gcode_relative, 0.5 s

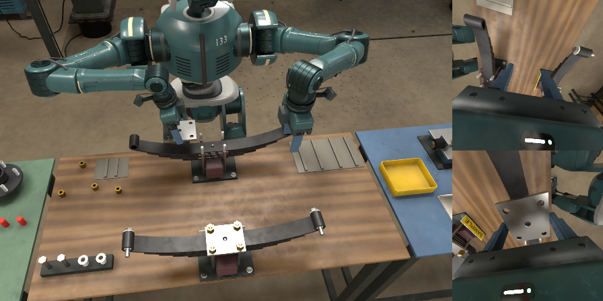R 309 -98 202, 0 18 -98, -100 0 0, 84. L 482 209 311, 0 0 -100, 100 1 0, 57. Base. Camera 1069 -47 1004, -63 9 -77, 12 99 1

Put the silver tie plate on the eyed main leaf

T1 G91 G1 X8.7 Y89.6 Z-26.7 A0.0 B0.0 C0.0 S73.9
